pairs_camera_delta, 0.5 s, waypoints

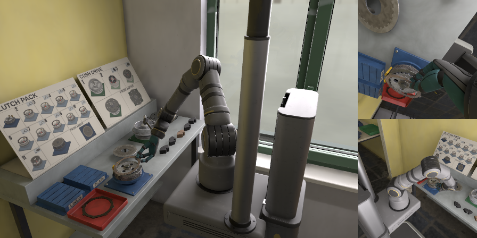R -169 162 1202, -72 48 -51, 26 86 44, 0, tips 12 32 105, 20 42 106, 5 44 105. Base. Camera 744, -2 -91 -42

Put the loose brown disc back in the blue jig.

position x=+1 y=+4 z=+3 rotation rx=+2.5 ry=+1.0 rz=-2.2 grip=+1 thumb thumb_x=+3 thumb_y=+11 thumb_z=-4 index index_x=+0 index_y=+0 index_z=-1 middle middle_x=+0 middle_y=-4 middle_z=-2
